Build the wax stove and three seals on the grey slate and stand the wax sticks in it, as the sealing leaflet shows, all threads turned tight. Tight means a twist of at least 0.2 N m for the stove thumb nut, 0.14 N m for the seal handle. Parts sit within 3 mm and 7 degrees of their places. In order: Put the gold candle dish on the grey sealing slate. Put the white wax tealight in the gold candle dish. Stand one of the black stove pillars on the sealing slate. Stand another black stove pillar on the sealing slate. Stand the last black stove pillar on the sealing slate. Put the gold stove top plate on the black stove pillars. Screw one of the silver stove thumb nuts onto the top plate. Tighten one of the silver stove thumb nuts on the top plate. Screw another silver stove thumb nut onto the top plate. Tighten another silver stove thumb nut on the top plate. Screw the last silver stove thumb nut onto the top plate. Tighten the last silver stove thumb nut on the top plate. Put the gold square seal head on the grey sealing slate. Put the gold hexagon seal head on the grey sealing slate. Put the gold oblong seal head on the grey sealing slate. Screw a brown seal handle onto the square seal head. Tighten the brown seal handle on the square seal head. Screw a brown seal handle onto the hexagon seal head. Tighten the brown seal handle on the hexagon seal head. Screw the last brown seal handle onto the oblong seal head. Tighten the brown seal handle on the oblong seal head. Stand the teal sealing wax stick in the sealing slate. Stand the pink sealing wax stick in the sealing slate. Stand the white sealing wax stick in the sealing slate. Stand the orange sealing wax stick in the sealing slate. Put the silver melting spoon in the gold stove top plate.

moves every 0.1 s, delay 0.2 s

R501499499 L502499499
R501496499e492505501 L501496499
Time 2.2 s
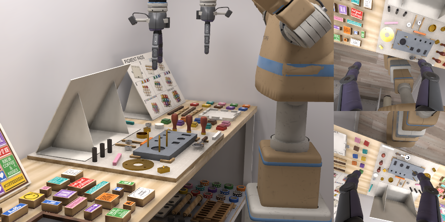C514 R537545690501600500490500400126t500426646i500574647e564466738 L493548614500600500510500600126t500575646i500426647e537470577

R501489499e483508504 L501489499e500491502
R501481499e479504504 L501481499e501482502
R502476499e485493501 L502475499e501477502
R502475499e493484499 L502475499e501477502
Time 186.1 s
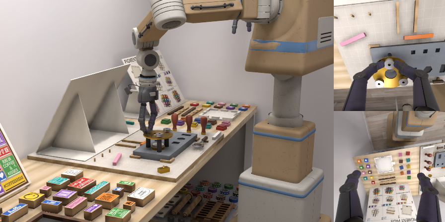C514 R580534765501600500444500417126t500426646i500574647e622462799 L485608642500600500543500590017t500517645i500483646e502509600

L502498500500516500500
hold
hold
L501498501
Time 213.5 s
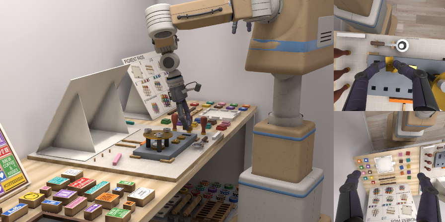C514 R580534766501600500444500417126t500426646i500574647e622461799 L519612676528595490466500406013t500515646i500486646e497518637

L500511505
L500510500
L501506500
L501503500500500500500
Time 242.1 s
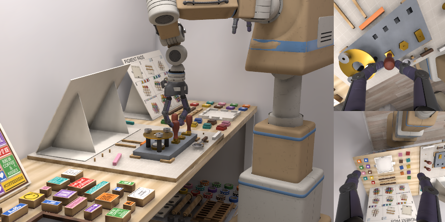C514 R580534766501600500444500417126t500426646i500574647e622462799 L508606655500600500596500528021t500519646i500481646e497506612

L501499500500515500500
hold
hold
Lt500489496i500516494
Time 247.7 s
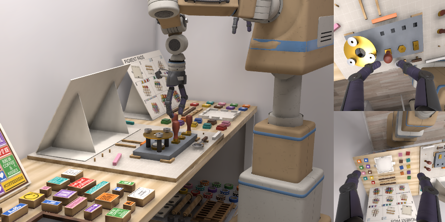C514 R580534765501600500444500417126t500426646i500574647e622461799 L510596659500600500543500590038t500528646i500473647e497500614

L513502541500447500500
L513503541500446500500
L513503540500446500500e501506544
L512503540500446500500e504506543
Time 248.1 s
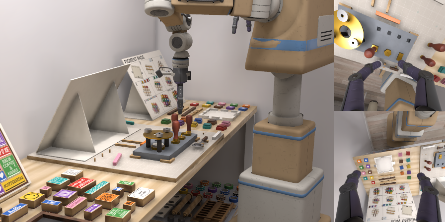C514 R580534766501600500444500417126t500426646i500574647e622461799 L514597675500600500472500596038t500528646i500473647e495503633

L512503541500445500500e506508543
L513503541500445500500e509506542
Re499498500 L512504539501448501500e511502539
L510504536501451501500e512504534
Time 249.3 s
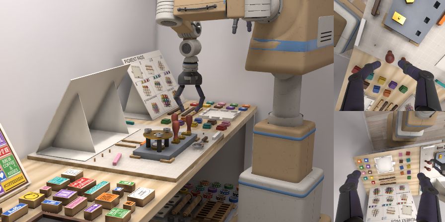C514 R580534766501600500444500417126t500426646i500574647e622461799 L523607706501600500401501487038t500528646i500473647e504512663

hold
L500499499
hold
hold
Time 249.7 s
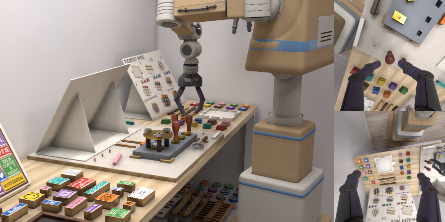C514 R580534766501600500444500417126t500426646i500574647e622461799 L523607706500600500401500487038t500528646i500473647e504512664

hold
hold
hold
L501499498
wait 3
L500504499
L500509499
L500512500
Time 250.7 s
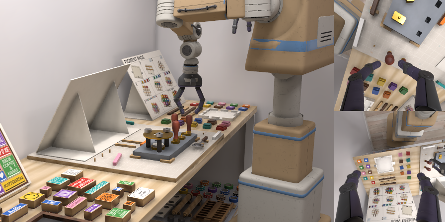C514 R580534766501600500444500417126t500426646i500574647e622461799 L523609706500600500401500487038t500528646i500473647e504513663

L500513500
L501510500
L501506499
hold
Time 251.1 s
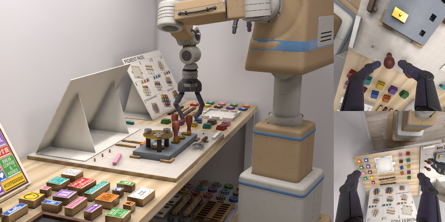C514 R580534766501600500444500417126t500426646i500574647e622461799 L523614706500600500401500487038t500528646i500473647e505517664

L500500499
hold
hold
Lt500496500i500505500
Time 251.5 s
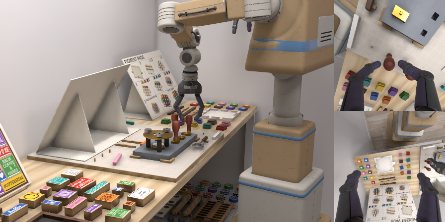C514 R580534766501600500444500417126t500426646i500574647e622461799 L523614706500600500401500487038t500528646i500473647e505517664

hold
Lt500496500i500505500
Lt500496500i500505500
Lt500496500i500505500
Lt500496500i500505500
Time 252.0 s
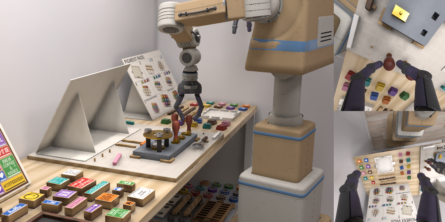C514 R580534766501600500444500417126t500426646i500574647e622461799 L523614706500600500401500487028t500523646i500478647e505517664

Lt500499500i500501500
Lt500495499i500509497
Lt500490496i500517493
Lt500485494i500523490
L501497499
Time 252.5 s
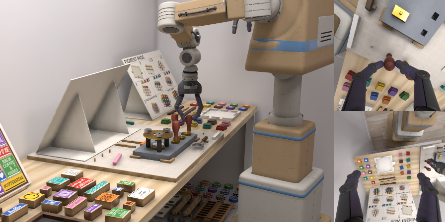C514 R580534766501600500444500417126t500426646i500574647e622461799 L522614706500600500401500487022t500520646i500482646e505517664

L501491499t500485495i500522491
L501484499
L501479498500499500500
L500477496500496500500
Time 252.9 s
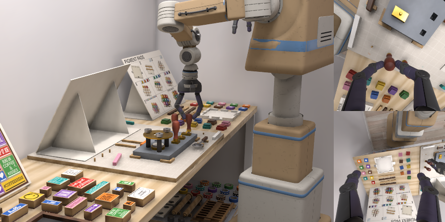C514 R580534766501600500444500417126t500426646i500574647e622461799 L523610706500600500401500487021t500519646i500482646e504515664

L498481489500484500500
L497484482500471500500e492487485
L496488474500460499500e490486479
L495491470500453499500e490491475
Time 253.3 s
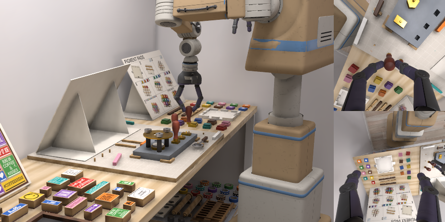C514 R580534766501600500444500417126t500426646i500574647e622461799 L522603701499600500408500460021t500519646i500482646e502511660

L494493467500449499500e490491472
L494492467499448500500e491493470
L494492468499448500500e493498471
L494492468499448500500e494494470
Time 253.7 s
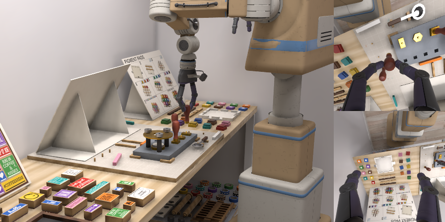C514 R580534766501600500444500417126t500426646i500574647e623461799 L519600688500600500458500409021t500519646i500482646e497506648

L494493468500449500500e495489470
Re499502500 L495494468500449499500e497492468
L495493469500450499500
L495495471499453500500
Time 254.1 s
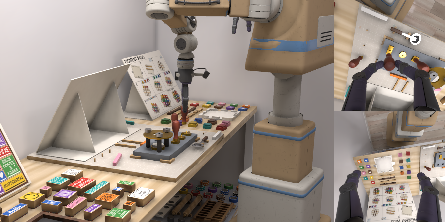C514 R580534766501600500444500417126t500426646i500574647e622461799 L516598675500600500529500404021t500519646i500482646e495504635

L496499477499462500500
L497503483499472500500
L499508491500485500500
L500511496500493500500
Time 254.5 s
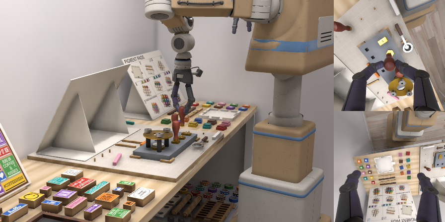C514 R580534766501600500444500417126t500426646i500574647e622461799 L514598667500600500571500429021t500519646i500482646e495505624

L501510498
L502506500
L502502500
L501500500
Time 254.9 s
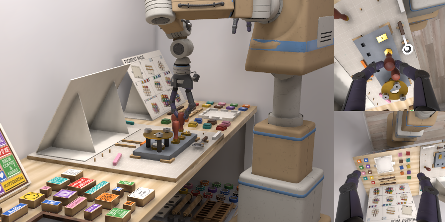C514 R580534766501600500444500417126t500426646i500574647e622461799 L514602666501600500573499432021t500519646i500482646e496508623

hold
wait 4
L502498501
hold
hold
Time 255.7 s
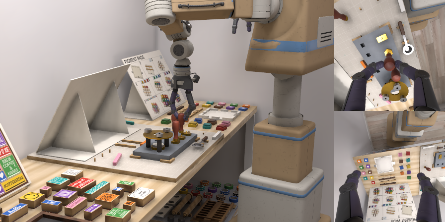C514 R580534766501600500444500417126t500426646i500574647e622461799 L514603666501600500573500432021t500519646i500482646e496508623

hold
L501500501
L501502501
L501503501
L501503500
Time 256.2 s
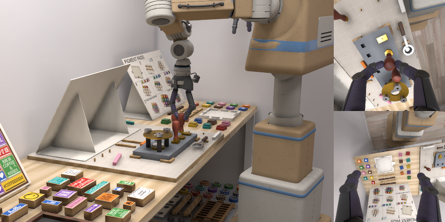C514 R580534766501600500444500417126t500426646i500574647e622461799 L514603667501600500573499432021t500519646i500482646e495508624

L501503500
L501504500
L501504500
L501503499
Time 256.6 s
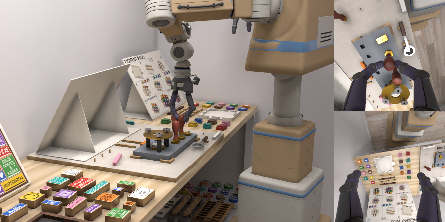C514 R580534766501600500444500417126t500426646i500574647e622461799 L514605667501600500573499432021t500519646i500482646e496510624

hold
hold
L502500500
hold
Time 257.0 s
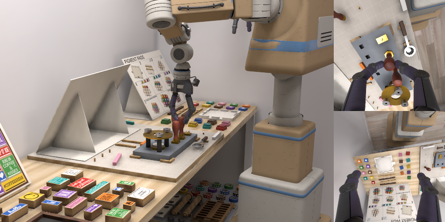C514 R580534766501600500444500417126t500426646i500574647e622461799 L514606667501600500573499432021t500519646i500482646e496510624

L501500500500504500500
L501500499500524500500t500486494i500521492e500496505
L501500499500546501500
L501500499500558501500
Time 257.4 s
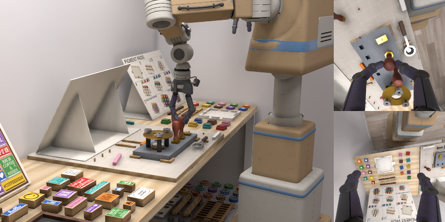C514 R580534766501600500444500417126t500426646i500574647e622461799 L514606667501600500563500423021t500519646i500482646e495510625

L501500499500562500500
L501499499500562500500e500496503
L500499499500562500500
L500500500500563500500
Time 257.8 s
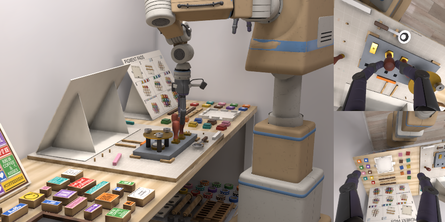C514 R580534766501600500444500417126t500426646i500574647e622461799 L514606667500600500485500401021t500519645i500481646e495508626

L501500500500562500500e500495505
L501499500500562500500
L501499500500561501500
L501500500500561501500
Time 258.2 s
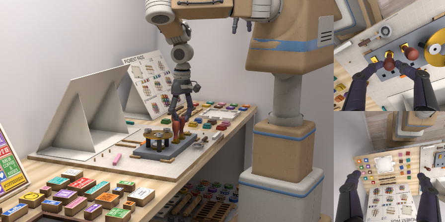C514 R580534766501600500444500417126t500426646i500574647e622461799 L514606667500600500414500449021t500519645i500481646e495506627

L501500500500562500500e500494505
L501499500500562500500
Re498501499 L501499500500562500500e500503500
L501500500500562501500
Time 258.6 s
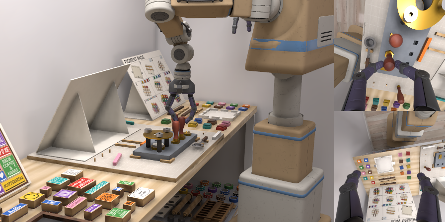C514 R580534766501600500444500417126t500426646i500574647e622461799 L514606667500600500409500542021t500519645i500481646e495504628

L501500500500562500500
L501499500500562500500
L501499500500562500500
Re499501500 L502500500501562500500e500503499
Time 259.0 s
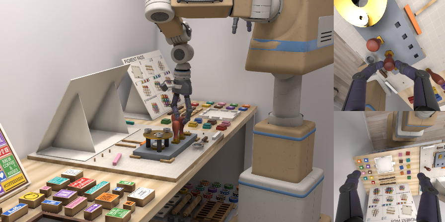C514 R580534766501600500444500417126t500426646i500574647e622461799 L514606667500600500475500597021t500519645i500481646e495505628

L502500500501561500500
L502500500500562500500
L502500500500562501500
L502499500500561500500
